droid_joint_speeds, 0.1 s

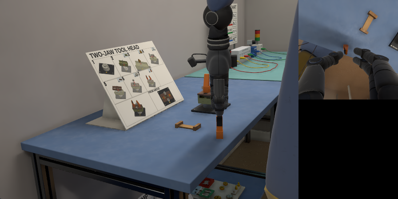R joints 130 19 -123 138 -59 9 -116, 523 -77 961, 11 -11 -99, 71 -68 15, 29, tips 0 -26 177, 15 25 178, -15 25 178. Torso joints 629. Camera -172 577 1233, 83 -50 -25, -53 -85 -7

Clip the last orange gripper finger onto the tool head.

[-0.09, -0.04, -0.03, 0.00, 0.00, -0.11, 0.03, 0.87, 0.000, 0.000, 0.000, 0.000, 0.000, 0.000, 0.000, 0.000, 0.000, 0.000]
